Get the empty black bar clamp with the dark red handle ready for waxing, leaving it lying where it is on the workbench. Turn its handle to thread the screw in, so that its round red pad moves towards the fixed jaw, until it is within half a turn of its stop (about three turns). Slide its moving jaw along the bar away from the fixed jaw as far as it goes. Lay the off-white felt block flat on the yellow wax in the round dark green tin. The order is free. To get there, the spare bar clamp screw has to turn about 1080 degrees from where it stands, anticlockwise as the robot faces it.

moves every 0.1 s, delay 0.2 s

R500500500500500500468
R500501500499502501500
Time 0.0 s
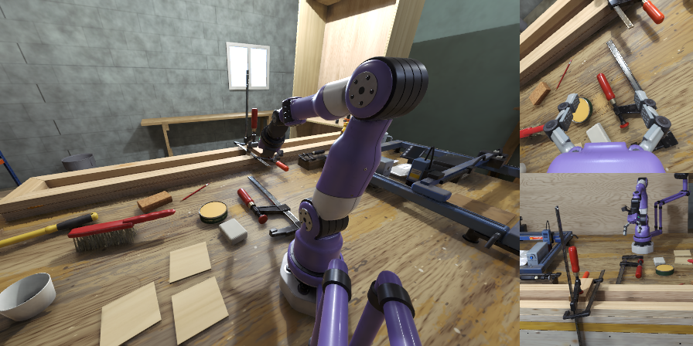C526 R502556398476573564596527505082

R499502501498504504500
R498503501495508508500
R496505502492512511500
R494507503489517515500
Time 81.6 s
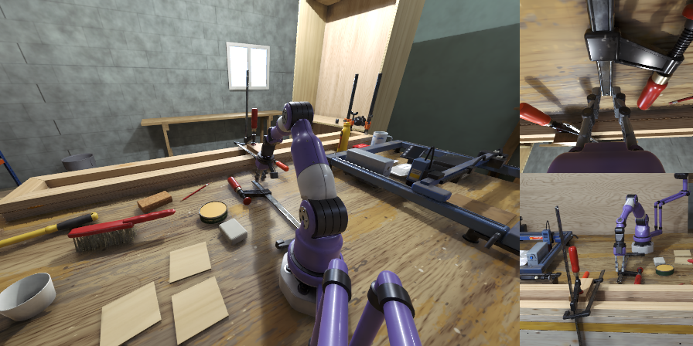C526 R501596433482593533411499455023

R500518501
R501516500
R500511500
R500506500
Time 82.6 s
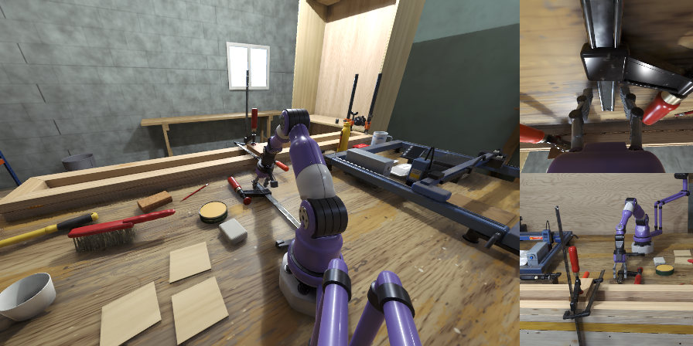C526 R501605434482593533411499454044

hold
hold
hold
R500498500
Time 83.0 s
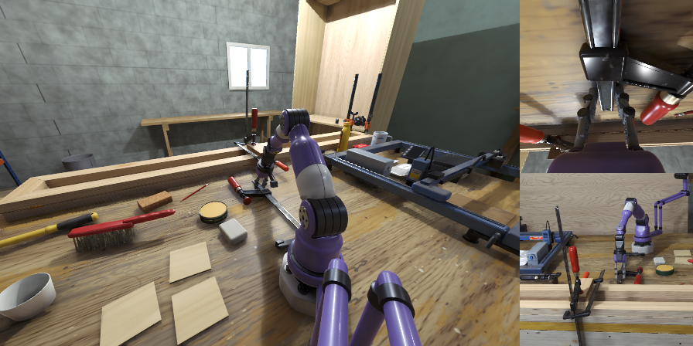C526 R501605434482593533411499454027

R500496501
R498493505
R494491512500500500500
R489492521500501500500
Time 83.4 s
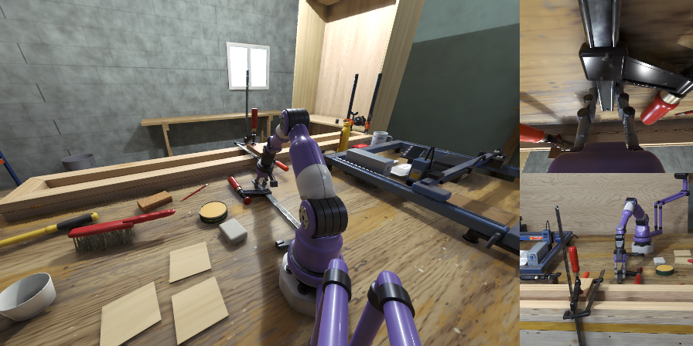C526 R501604434483593533411499455027

R486496529
R486499529501502501500
R488500522
R492502514502501501500
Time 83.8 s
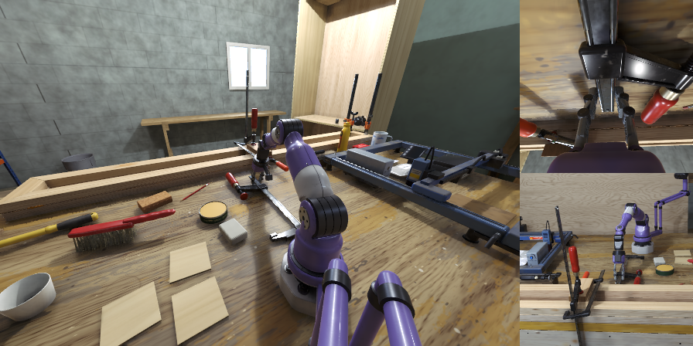C526 R495603445484594532410499456027

R496504507
R498503503
hold
R500500501
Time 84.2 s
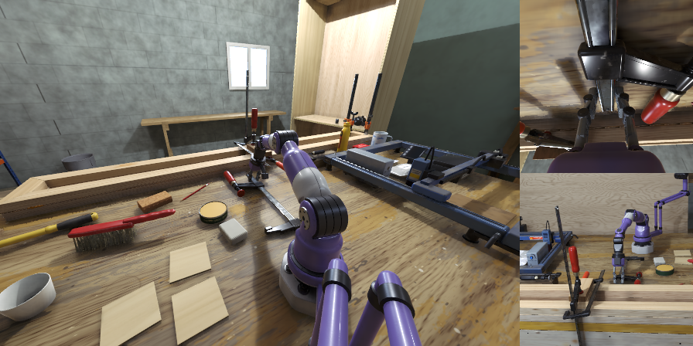C526 R493604449482593532410498456027

hold
hold
R500502501501501499514
R500502501501501499509
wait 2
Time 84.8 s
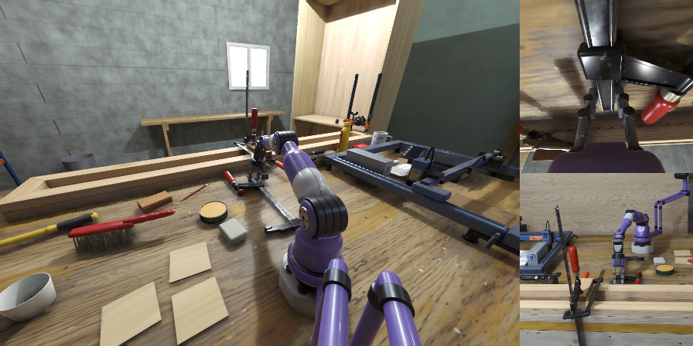C526 R493605449482593533410498456027

hold
hold
R499498501
R498493503
